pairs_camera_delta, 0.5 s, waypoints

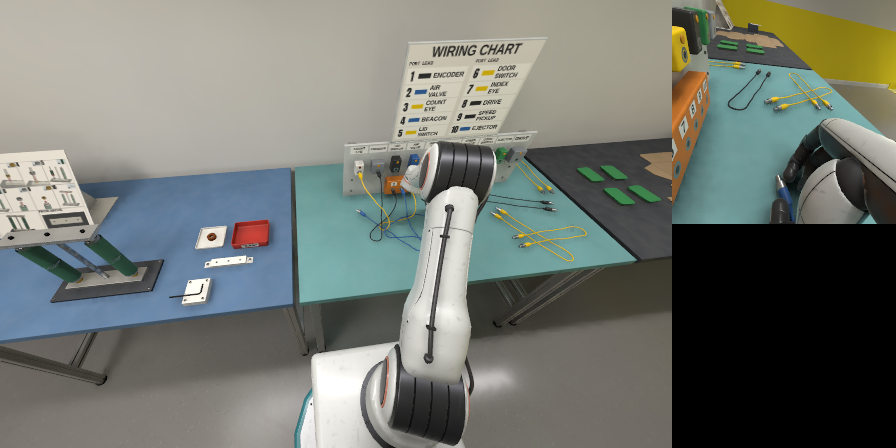R 436 -43 1023, 15 33 93, 93 28 -25, 13, tips 25 42 155, 25 91 157, 9 62 105, -14 57 94, -30 55 85. Base. Head -8 49. Camera 1594, 0 -66 -75

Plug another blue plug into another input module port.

position x=-3 y=+16 z=-12 rotation rx=-0.7 ry=+21.3 rz=+25.7 grip=+1 thumb thumb_x=+0 thumb_y=+0 thumb_z=+0 index index_x=+0 index_y=+0 index_z=+0 middle middle_x=+0 middle_y=+0 middle_z=+0 ring ring_x=+0 ring_y=+0 ring_z=-1 little little_x=-1 little_y=+1 little_z=-1 | base forward=+0 left=+0 turn_left=+0.0 | head pan=+0.1 tilt=+0.0
